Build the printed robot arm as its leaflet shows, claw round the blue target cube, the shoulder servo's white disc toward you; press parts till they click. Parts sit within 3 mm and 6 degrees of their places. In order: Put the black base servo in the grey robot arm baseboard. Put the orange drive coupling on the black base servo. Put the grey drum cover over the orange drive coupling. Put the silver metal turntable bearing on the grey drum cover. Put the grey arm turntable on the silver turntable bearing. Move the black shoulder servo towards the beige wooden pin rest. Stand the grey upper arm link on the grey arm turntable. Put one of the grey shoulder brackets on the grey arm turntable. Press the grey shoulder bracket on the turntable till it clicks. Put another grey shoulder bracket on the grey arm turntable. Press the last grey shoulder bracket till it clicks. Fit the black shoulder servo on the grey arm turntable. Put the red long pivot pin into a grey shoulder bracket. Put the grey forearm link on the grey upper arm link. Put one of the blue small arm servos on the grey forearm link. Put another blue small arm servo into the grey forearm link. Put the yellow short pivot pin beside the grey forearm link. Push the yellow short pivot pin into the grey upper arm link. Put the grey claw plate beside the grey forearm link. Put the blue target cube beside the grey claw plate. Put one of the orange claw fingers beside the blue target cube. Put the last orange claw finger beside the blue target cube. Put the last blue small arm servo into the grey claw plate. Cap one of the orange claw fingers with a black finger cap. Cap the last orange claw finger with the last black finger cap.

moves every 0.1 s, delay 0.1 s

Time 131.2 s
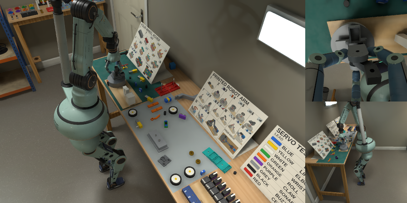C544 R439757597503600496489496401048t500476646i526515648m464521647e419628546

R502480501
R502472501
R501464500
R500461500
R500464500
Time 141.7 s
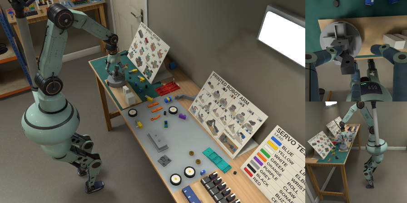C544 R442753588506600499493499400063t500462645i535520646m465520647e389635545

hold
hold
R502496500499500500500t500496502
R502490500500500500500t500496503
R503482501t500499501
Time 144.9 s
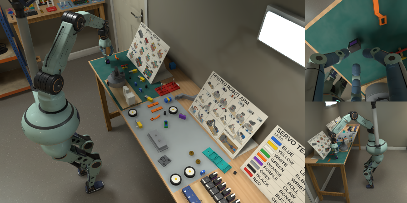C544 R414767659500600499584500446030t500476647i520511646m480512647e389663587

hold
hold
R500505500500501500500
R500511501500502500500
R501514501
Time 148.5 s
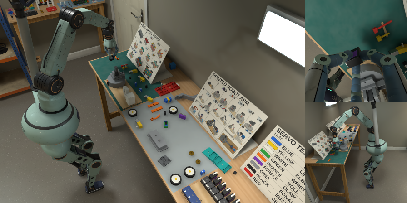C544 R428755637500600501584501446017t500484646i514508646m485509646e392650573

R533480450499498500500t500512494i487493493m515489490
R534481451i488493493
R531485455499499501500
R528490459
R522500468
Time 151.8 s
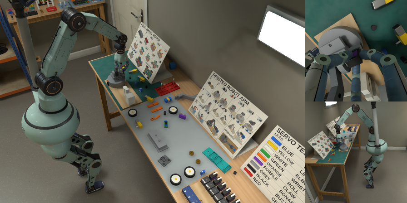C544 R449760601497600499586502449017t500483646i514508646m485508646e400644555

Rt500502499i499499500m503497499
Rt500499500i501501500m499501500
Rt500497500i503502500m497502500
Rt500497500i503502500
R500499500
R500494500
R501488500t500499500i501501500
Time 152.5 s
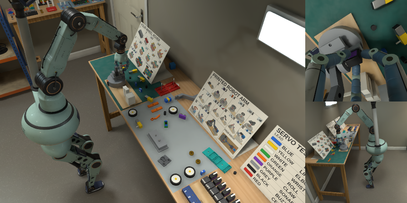C544 R449760601497600499586502449025t500480647i517510646m482510646e400644555

R501481501t500499500i501501500m499500500
R501476502500499500500
R500481507500497500500t500499500
R498489515500494500500
R495498526501487499500
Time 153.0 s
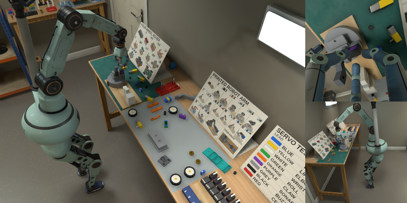C544 R449750603497600500588502452027t500478647i518511646m481510646e397641553

R494504535501481498500
R492510544501474498500
R491514552502469497500
R491519555502466496500
R490523553502466496500
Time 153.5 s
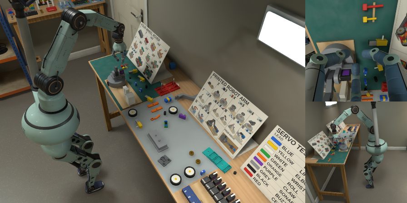C544 R446754626502600501600498495027t500478647i519511646m481510646e398648564

R492526546501469497500
R494528536501473497500
R496529525501480497500
R497527515501487498500
R498521508501493499500
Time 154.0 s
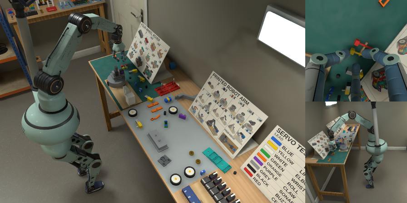C544 R442769646506600503590493543027t500478647i519511646m481510646e400661580

R500513503501497499500
R500506500
R500502499
hold
hold
R500505500t500502499i498499499m502499499
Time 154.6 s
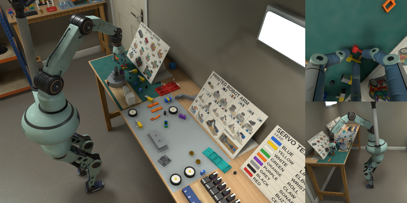C544 R442774648507600504588492547027t500478647i519511646m481510646e401665582

R500510500t500506498i492496497m507496497
R501513500t500503499i497498499m503499499
R501514500500499500500t500506498i493496497m507496497
R500513500t500497501i504502502m497502502
R500511500
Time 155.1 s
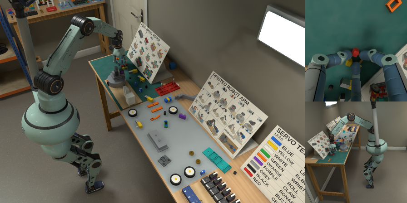C544 R443779648507600504588492547017t500482645i514508644m486508644e402667584

R500508500t500496502m495503503
R499505500
R496502498
R493501496
hold
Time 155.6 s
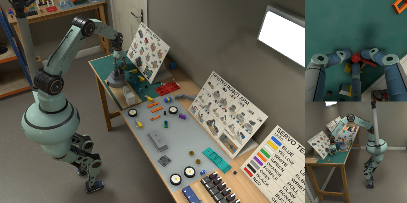C544 R442783647507600504588492547025t500479647i518510646m482510647e402669585

hold
hold
R500500500t500505500i496498500m504498500
hold
Rt500505500i496498500m505497500
Rt500505500i496497500m505497500
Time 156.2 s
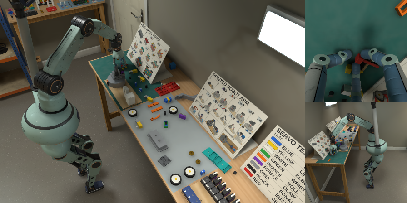C544 R441783647507600504588492547019t500483647i515509647m484509647e402668584

Rt500505500i500500499m501500500
Rt500505500i500500499m500501499
Rt500505500
Rt500505500
Rt500505500i500501500
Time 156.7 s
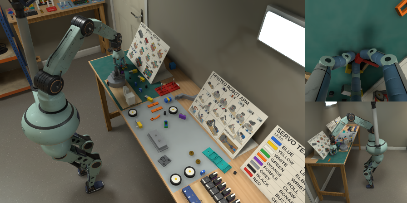C544 R441783647507600504588492547014t500490647i516508646m485508647e402668584

Rt500501499i497499499m503498499
Rt500503497i493497497m507496497
Rt500506496i489494495m511494495
Rt500507496m511494495
Rm510495495
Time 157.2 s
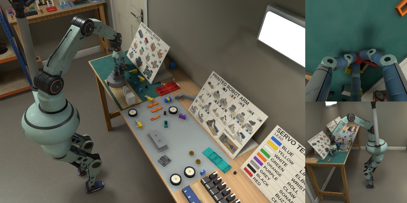C544 R441783647507600504588492547010t500494646i514508646m486507646e402668584

hold
Rt500505497m510496495
hold
R500499500
R500495500
R500489500
R499480500
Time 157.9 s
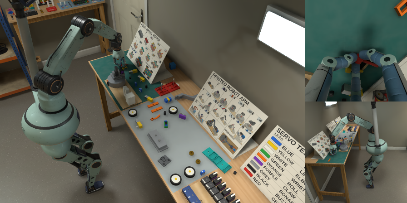C544 R441782647507600504588492547008t500494645i514507646m487507646e402667584

R499473499
R498474495
R497478490
R493481479
R488480466500500500500
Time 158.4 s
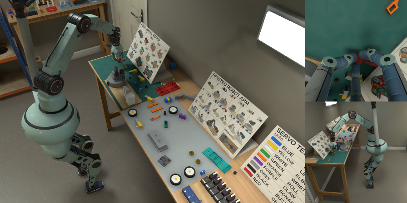C544 R440770645507600504588492547008t500494645i514507646m487507646e399660579

R484478456501500499500
R481477449
R479477446
R480478446500500500500
R480479446500500499500
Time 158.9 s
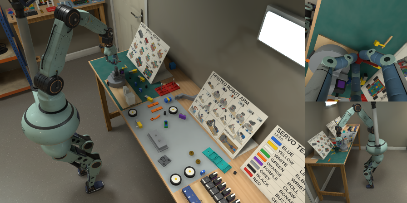C544 R431758621509599506588489547008t500494645i514507646m487507646e390641560

R479481446500499499500
R480486447
R482491450500500500500
R485501459t500504498i491495495m511495494
R488510468
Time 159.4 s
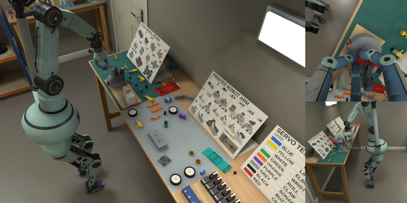C544 R419750593511599508587487548008t500494645i514507646m487507646e376629536

R495519483499500500500
R501523495
R505519501
R506511503
R503505502
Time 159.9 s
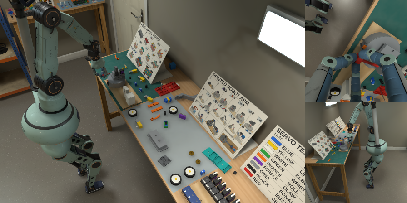C544 R417759584511599507587487548008t500494645i514506645m487506646e377629537

hold
R500500500
hold
hold
R502500501500500499500
R503500502500501498500
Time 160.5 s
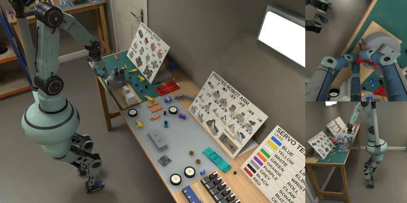C544 R418760585511599507587487548008t500494645i514506645m487506646e378630538

R503500502
R503500502
R503500501
R502499501
R502499501
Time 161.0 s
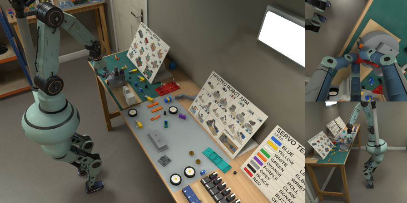C544 R420760586513599507587486547008t500494645i514506645m487506646e379630539

R502500501
R502500501
hold
R501500501i490497495m510496495
hold
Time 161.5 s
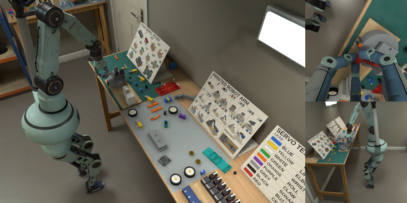C544 R420760586512599507587486547008t500493646i514505645m487506645e379630539

hold
R498500499
R496500497
R496500497
hold
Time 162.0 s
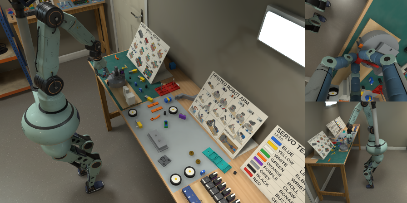C544 R420760586513599507587485547008t500493646i514506645m487506646e379630539

hold
hold
R502500501499501503500
R503499502499501506500
R504499503
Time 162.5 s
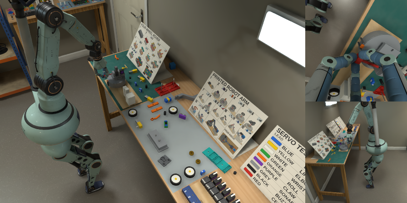C544 R419760585510599506588488546008t500493646i514506645m487506646e379630539

R503500502
R502500501
R502500501
hold
hold
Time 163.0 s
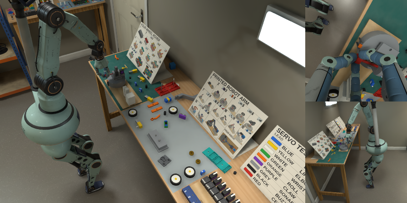C544 R421760586507600506588490546008t500493646i514506645m487506646e380631540

hold
R500500500
R502500501501500500500
R504500502
R505500502
R504500502
R504500503i491495496m510495495
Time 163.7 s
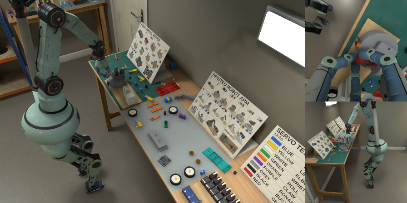C544 R422760587507599507588490546008t500493646i514506645m487506646e381631540

R504500503
R504500502
R504500502
R504500503
R504500503
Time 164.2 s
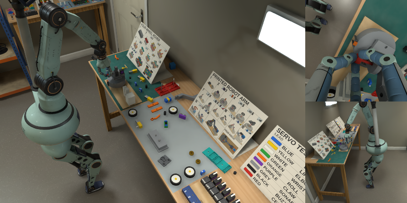C544 R424760588507599507588490546008t500493646i514506646m487506646e382631541

R504500502
R504500502
R505500502
R505500502
R504500503
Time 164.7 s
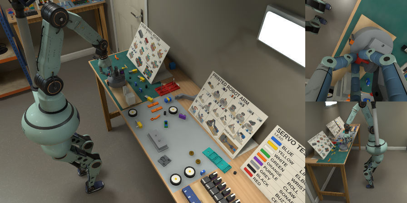C544 R427760589507599507588490546008t500493646i514505646m487506646e384632542

R504500503
hold
hold
hold
Rt500502499i495498498m505497498
Rt500499500i499500500m501500500
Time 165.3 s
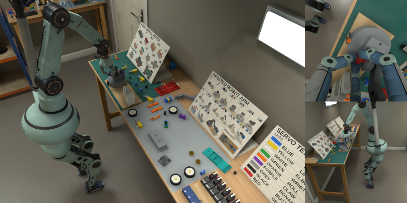C544 R428760590507599507588490546008t500493646i514505646m487506646e385633543

Rt500498500i502501500m498501500
Rt500496500i504502500m497502500
Rt500487500i507505500m493505500
Ri507506500m493505500
Ri502503501m498503501
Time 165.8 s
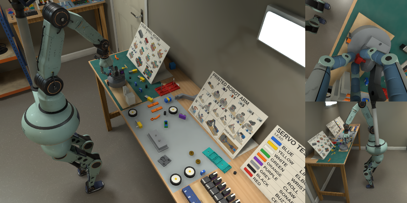C544 R428760590508599507588490546017t500488646i518508646m483508646e385633543

Rt500497501i498501501
hold
hold
hold
hold
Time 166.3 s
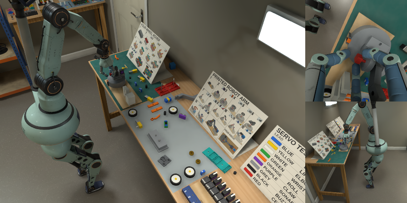C544 R428760590508599507588490546027t500479647i519511647m481511647e385633543

R498500499
R495500497
R490500495
R486500493
R486499496
R488499504
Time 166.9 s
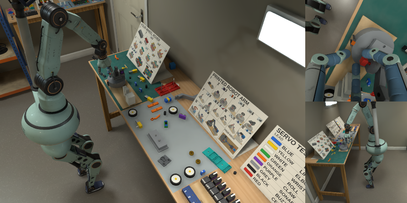C544 R424760588508599507588490546027t500479647i519511647m481511647e382631541

R491499509
R494500509
R496500506
hold
hold
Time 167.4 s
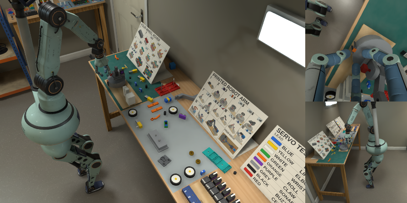C544 R420759592508599507588490546027t500479647i519511647m481511647e381631542

hold
R501500500
R502500501
R503500502
R504500503
R504500503
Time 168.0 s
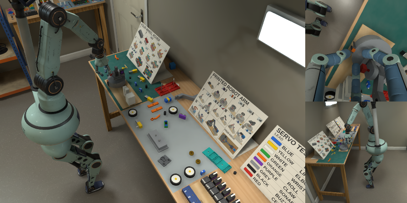C544 R421759592507599507588490546027t500479647i519511647m481511647e381631542

R504500502
R504500502
R504500502
R504500502
hold
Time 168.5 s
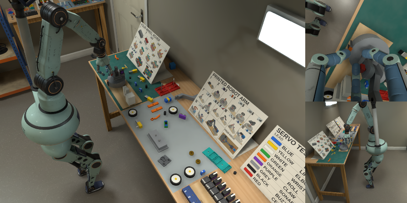C544 R423759593507599507588490546027t500479647i519511647m481511647e383632544

hold
hold
R495500497
R491498494
R490489494
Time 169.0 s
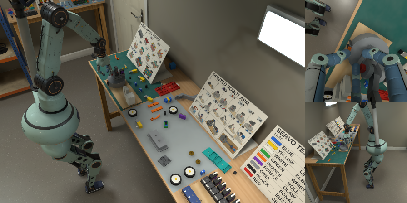C544 R423759593507599507588490546027t500479647i519511647m481511647e383632543

R491479495
R494466498
R498458499
R500460500
R500467500
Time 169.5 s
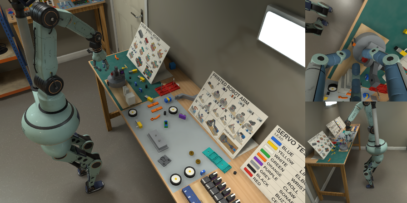C544 R419746591508599508588489546027t500479647i519511647m481511647e374628533

R500477500
R500486500
hold
R501498501
hold
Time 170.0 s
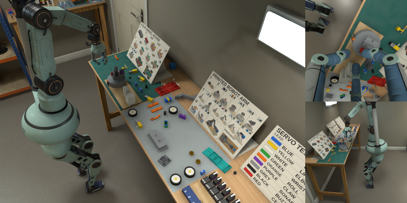C544 R419734591508599507588490546027t500479647i519511647m481511647e369626528

R500500500
hold
B501498500
B503494500
B505488500
B508483500
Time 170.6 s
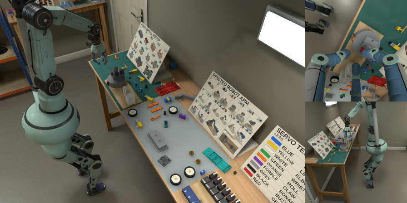C544 R419734591508599507588490546027t500479647i519511647m481511647e370626527

B510479500
B511476500
B512473500
B514470500
B516467500
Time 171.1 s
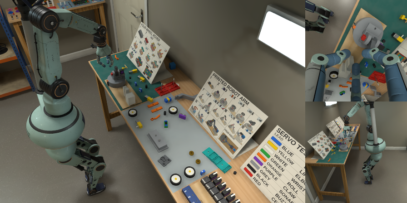C544 R430734583508599507588490546027t500479647i519511647m481511647e380626520

B516465500
B517463500
B517463500
B517462500
B517463500
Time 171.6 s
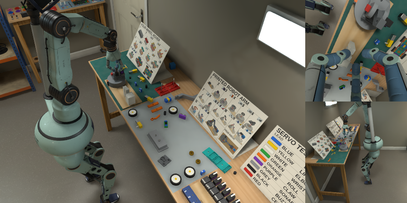C544 R447734570507599507588490546027t500479647i519511647m481511647e397626507

B517464500
B516466500
B515467500
B514470500
B513473500
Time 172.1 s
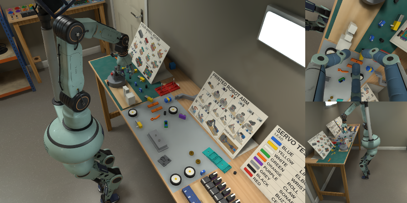C544 R464734557507599507588490546027t500479647i519511647m481511647e414626494

B511477500
B509481500
B507485500
B505489500
B502494500
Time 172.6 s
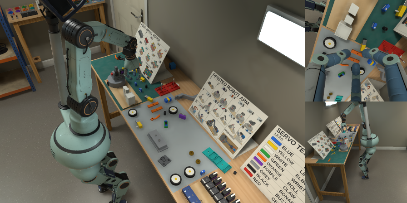C544 R474734550507599507588490546027t500479647i519511647m481511647e425626487

hold
hold
hold
hold
hold
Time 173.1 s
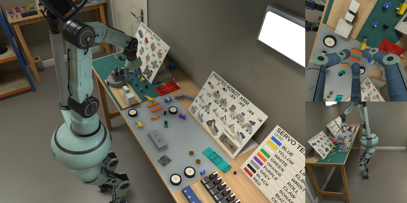C544 R475734549508599507588490546027t500479647i519511647m481511647e426626485

hold
hold
R503496500t500490500i509505500m492505500
R508493501t500489500m491505500
R519496504
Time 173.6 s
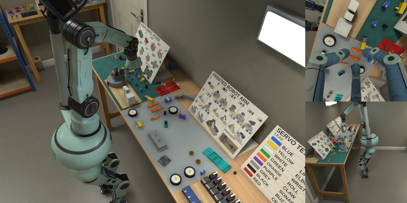C544 R476733549507599507588490546035t500474647i522513647m478513647e426626485

R530502508
R541509515499499501500
R548515520499498501500
R553519522499498500500
R554520521499499500500
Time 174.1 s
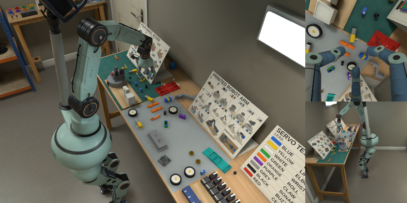C544 R496737555505600506587492548047t500468647i527516647m472516647e437630496

R555521518499499500500
R557521515499498500500
R557521509499498500500
R557522503499498500500
R557521496499498500500
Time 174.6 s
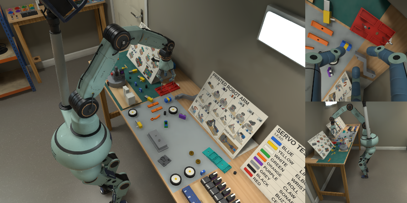C544 R527748562503600503586496551048t500468647i527516647m472516647e460645512

R557521491499498500500
R557521487499498500500
R555520484499498500500
R551520483499499500500
R545520485499499500500
